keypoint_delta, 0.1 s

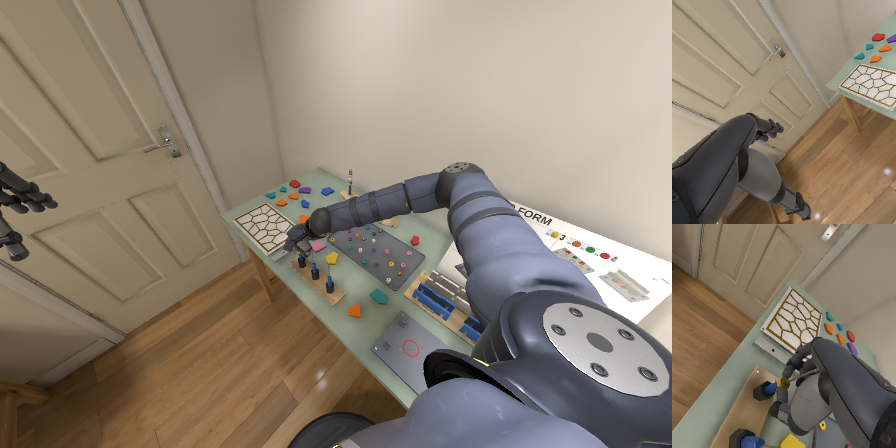R -118 581 478, -1 100 0, -72 0 70, 5, tips 18 32 106, 18 60 108, 6 44 64, -10 43 57, -22 41 52. L -441 224 235, 0 100 0, 51 0 -86, 96, tips 15 12 123, 21 -106 124, 4 -106 125, -13 -107 122, -28 -104 102. Base. Head -31 44. Camera 663, 0 69 73, 100 0 0

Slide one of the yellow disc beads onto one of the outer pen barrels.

R500500500503500497497500503t500497500i500502500m500500501r500500500l501499500 L500500500 B500500500 E501500
